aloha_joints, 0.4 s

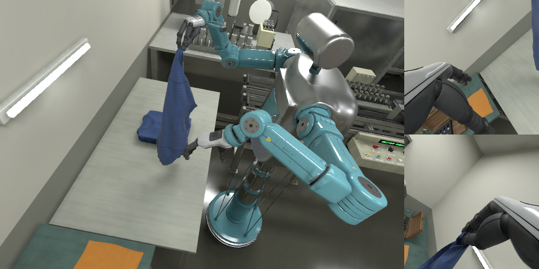R joints 75 8 -21 85 68 -74 -10, 530 9 819, 30 57 -77, 36 68 64, 0, tips 13 37 125, 22 49 125, 5 51 124. L joints 12 101 6 126 87 -68 40, 377 375 643, 0 0 -100, -100 0 0, 96, tips 15 12 123, 21 -106 124, 4 -106 125. Torso joints 623. Base. Camera 411 821 1219, -1 -69 -73, -99 -11 13
[0.211, 1.770, 0.106, 2.206, 1.514, -1.189, 0.702, 1.00, 0.015, 0.012, 0.123, 0.021, -0.106, 0.124, 0.004, -0.106, 0.125, 1.309, 0.136, -0.373, 1.490, 1.189, -1.293, -0.172, 0.00, 0.013, 0.037, 0.125, 0.022, 0.049, 0.125, 0.005, 0.051, 0.124, 0.623, 0.000, 0.000, 0.000]

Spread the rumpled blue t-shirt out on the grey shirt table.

[0.220, 1.765, 0.100, 2.208, 1.513, -1.194, 0.701, 1.00, 0.015, 0.012, 0.123, 0.021, -0.106, 0.124, 0.004, -0.106, 0.125, 1.286, 0.190, -0.335, 1.548, 1.238, -1.333, -0.174, 0.00, 0.019, 0.068, 0.110, 0.018, 0.029, 0.115, 0.005, 0.043, 0.120, 0.623, 0.008, 0.029, -0.006]
